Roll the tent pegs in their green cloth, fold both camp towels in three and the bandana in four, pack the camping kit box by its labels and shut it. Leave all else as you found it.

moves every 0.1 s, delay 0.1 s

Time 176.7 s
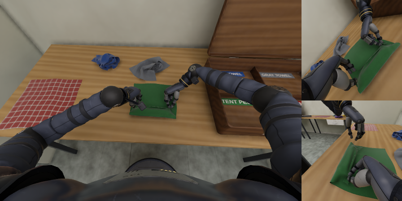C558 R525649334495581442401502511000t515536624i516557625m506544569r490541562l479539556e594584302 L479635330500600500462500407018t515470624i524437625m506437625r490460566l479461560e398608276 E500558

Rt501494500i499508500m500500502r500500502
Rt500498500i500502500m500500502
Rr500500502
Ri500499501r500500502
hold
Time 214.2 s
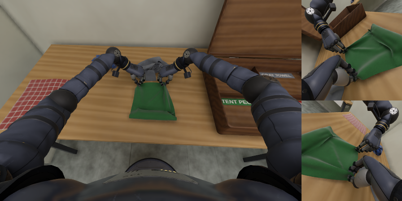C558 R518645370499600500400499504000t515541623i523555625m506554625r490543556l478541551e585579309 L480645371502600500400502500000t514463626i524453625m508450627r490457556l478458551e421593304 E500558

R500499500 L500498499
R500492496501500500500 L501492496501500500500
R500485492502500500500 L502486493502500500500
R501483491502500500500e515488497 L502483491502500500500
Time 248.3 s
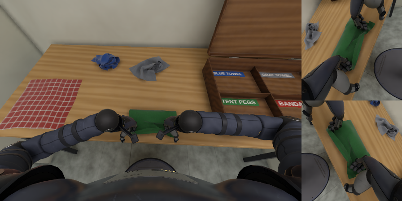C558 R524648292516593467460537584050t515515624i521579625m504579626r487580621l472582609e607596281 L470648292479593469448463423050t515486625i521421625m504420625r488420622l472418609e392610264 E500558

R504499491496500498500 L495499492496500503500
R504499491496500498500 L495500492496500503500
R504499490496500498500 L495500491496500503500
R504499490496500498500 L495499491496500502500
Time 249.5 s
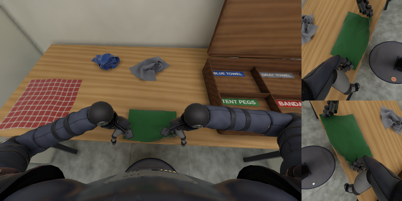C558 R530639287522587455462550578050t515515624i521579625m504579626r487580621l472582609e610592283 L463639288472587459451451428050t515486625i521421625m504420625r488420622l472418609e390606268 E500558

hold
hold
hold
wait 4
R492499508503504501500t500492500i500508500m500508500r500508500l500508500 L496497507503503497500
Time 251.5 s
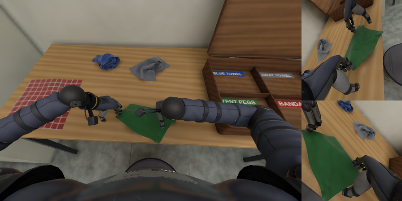C558 R508638312502598483491517598078t515501624i521593625m504593626r487594621l473591608e588600294 L450636313487599490419484444050t515486625i521421625m504420625r488420622l472418609e372587258 E500558

R485508516508507501500 L488504522504511493500
R485508516508507500500 L489504522505511493500
R485508514508506500500 L489504521505511493500
R491509509 L493502513503507496500
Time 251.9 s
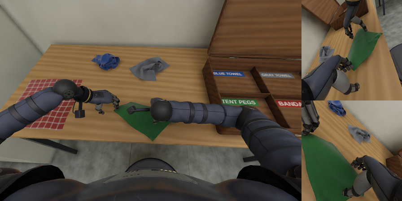C558 R501642319501600494502506600078t515501624i521593625m504593626r487594621l473591608e580604295 L445638323497600498409497458050t515486625i521421625m504420625r488420622l472418609e371586258 E500558

R497509503502501501500
R501510500e501501498 L501500500501500500500
R501510499e501500499
R500510500500500500500
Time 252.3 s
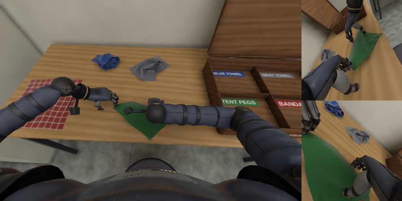C558 R500646321500600497504503600078t515501624i521593625m504593626r487594621l473591608e580604294 L444638326500600500408500461050t515486625i521420625m504420625r488420622l472418609e371586258 E500558

R500510500
R500508500
R500506500
R500505499
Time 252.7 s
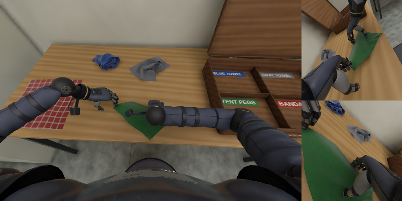C558 R500650321500600497504503600078t515501624i521593625m504593626r487594621l473591608e580606293 L444638326500600500408500461050t515486625i521420625m504420625r488420622l472418609e371586258 E500558

R500505499
R500505500
R500505500
hold
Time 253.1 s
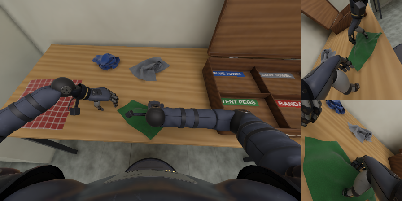C558 R500652321500600498504502600078t515501624i521593625m504593625r487594621l473591608e580606293 L444638326500600500408500461050t515486625i521420625m504420625r488420622l472418609e371586258 E500558

R501503500m500501500
L500500500
hold
Rt500503500i500497500m500497501r500496500l500496501
Rt500505500i500496500m500495501r500494500l500494501
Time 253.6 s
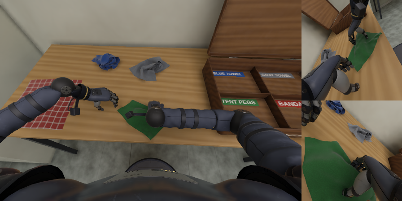C558 R500652321500600498504502600077t515501624i521593625m504592625r487594621l473591608e580606293 L444638326500600500408500461050t515486625i521420625m504420625r488420622l472418609e371586258 E500558

Rt500505500i500495500r500494500l499496500
R500503499t500505500i500495500m500495500r500494500l499501499
Rt500505500i500495500m500495500r500494500l499503498
Rt500505500i500495500m500495500r500495500l499503498
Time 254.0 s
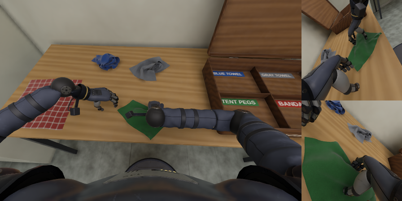C558 R499652321500600499504502600067t515507624i521588625m504589625r487586621l473582611e580606293 L444638326500600500408500461050t515486625i521420625m504420625r488420622l472418609e371586258 E500558

Rt500505500i500495500m500495500r500495500l499508498
Rt500505500i500495500m500495500r500495500
Rt500504500i500495500m500495500r500495500
Rt500504500i500495500m500495500r500495500
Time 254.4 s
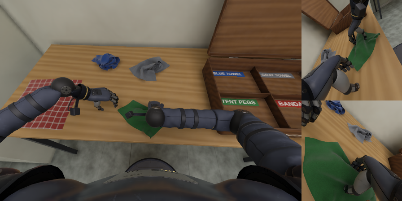C558 R499652321500600498504502600057t515512624i521584625m504583625r487580621l472589609e580606293 L444638326500600500408500461050t515486625i521420625m504420625r488420622l472418609e371586258 E500558

Rt500504500i500495500m500495500r500495500
Rt500504500i500495500m500496500r500495500
Ri500495500m500496500r500495500
Rt500504500i500495500m500496500r500495500
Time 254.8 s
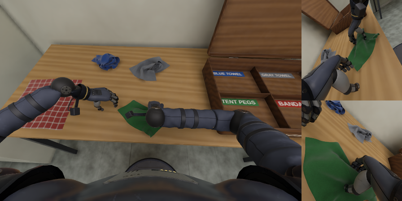C558 R499652321500600498504502600052t515513625i521581625m504579625r487576622l472590609e580606293 L444638326500600500408500461050t515486625i521420625m504420625r488420622l472418609e371586258 E500558

R501503499t500500499i500495500m500495500r500495500
Rr501494500
Rt500501500i500495500m500495500r501494500
Ri500495500m500495500r500494500
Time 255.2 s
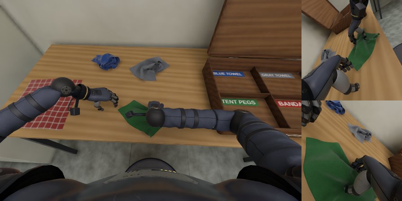C558 R499652321499600498504502600052t515510624i521578625m504575625r487573622l472590609e580606293 L444638326500600500408500461050t515486625i521420625m504420625r488420622l472418609e371586258 E500558

Rt500502500m500495500r500493499
Rt500502500i500495500m500495500r500493499
Ri500495500m500495500r500493499
Rt499503500i501495500m500495500r500493499
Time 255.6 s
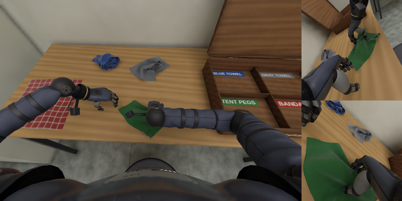C558 R499652321499600498504502600051t516507624i520575625m504571625r487568622l472590609e580606293 L444638326500600500408500461050t515486625i521420625m504420625r488420622l472418609e371586258 E500558

Rt499503500i501495500m500495500r500493499
Rt499503500i500495500m500494500r501493499
Ri500494500m500494500
Rt499504501i500494500m500494500r501493499
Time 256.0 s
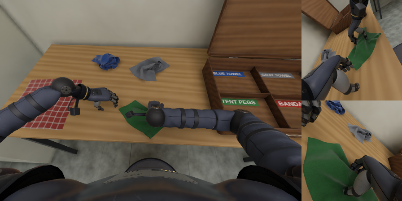C558 R499652321499600498504502600050t516504624i521571626m504567626r487564622l472590609e580606293 L444638326500600500408500461050t515486625i521420625m504420625r488420622l472418609e371586258 E500558

Rt499504500i500494499m500499499
Rt499504500i500493499r500494499
Rt499503500r500493499
Rt499507501i500497500m500498500r500498499
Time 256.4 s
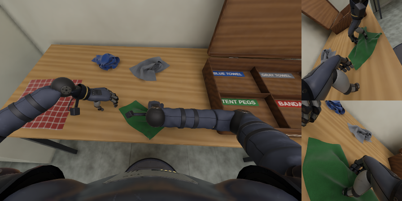C558 R499652321500600498504502600050t516502624i521567626m504565625r487561623l472590609e580606293 L444638326500600500408500461050t515486625i521420625m504420625r488420622l472418609e371586258 E500558

R500502498t499506501i500501500m500501501r500503500
R501501498t499504500i500511500m500513501r500512500l500502499
R501499499t499501500i500521500m500519501r499524500l500503499
R500497500t500498500i500522500m500523500r499527499
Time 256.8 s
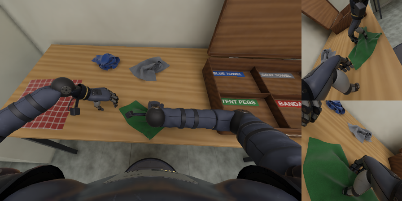C558 R500652321500600498504502600054t515504624i521573626m504572626r487569623l472590609e580606293 L444638326500600500408500461050t515486625i521420625m504420625r488420622l472418609e371586258 E500558

Rt500498500i500516499m500520499r501519499
Rt500499500i500506499m500510499r501509499
Rm500502499
Ri500499500
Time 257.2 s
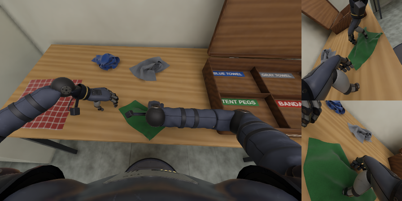C558 R499651321500600497504503600076t515502624i521593625m504594625r487592622l472593608e580606293 L444638326500600500408500461050t515486625i521420625m504420625r488420622l472418609e371586258 E500558

hold
hold
R501494500
R501489500
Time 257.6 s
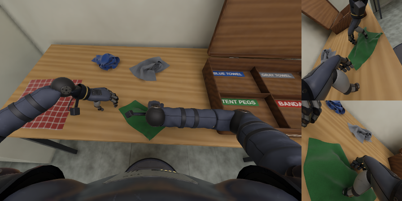C558 R499651321500600497504503600076t515502624i521592625m504592625r487593622l472593608e580606293 L444638326500600500408500461050t515486625i521420625m504420625r488420622l472418609e371586258 E500558

R501488500
R501488500
R501488500e500494506
R501488500
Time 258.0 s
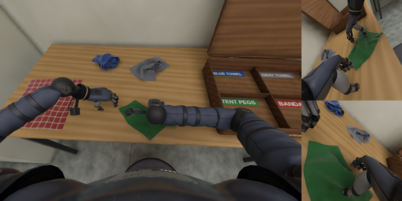C558 R500645321500600497504503600075t515502624i521592625m504592625r487593622l472593608e580604295 L444638326500600500408500461050t515486625i521420625m504420625r488420622l472418609e371586258 E500558

R501488500
R502488499500499500500
R507491496499493500500
R513493493499486499500
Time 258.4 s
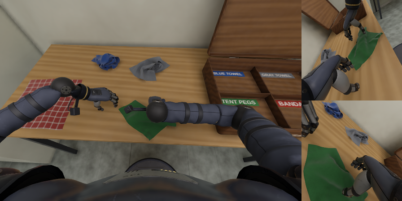C558 R501640320500600497502503600075t515502624i521592625m504592625r487593622l472593608e583602296 L444638326500600500408500461050t515486625i521420625m504420625r488420622l472418609e371586258 E500558

R516494493499483499500
R516494492498483500500
R516495492498483500500
R516494492499483500500e529481493
